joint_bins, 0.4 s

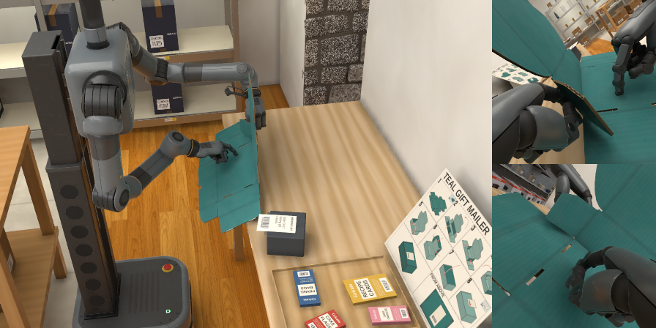R joints -6 14 -63 98 -57 -53 79, 403 73 800, 38 11 -92, 91 13 40, 0, tips 35 77 95, 29 105 122, 6 40 65, -13 38 59. L joints 19 38 -17 90 92 -73 -69, 538 174 850, 4 -29 -96, -11 95 -29, 0, tips 35 -77 94, 29 -109 121, 6 -40 65, -13 -37 59. Torso joints 700. Base. Camera 320 -1680 2021, 8 81 -57, 99 -12 -3

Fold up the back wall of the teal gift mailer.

126 116 129 125 132 112 119 0 128 128 128 129 132 127 128 128 128 128 128 128 150 110 134 74 149 116 91 0 128 128 128 128 128 128 128 128 128 128 128 128 128 128 128 128
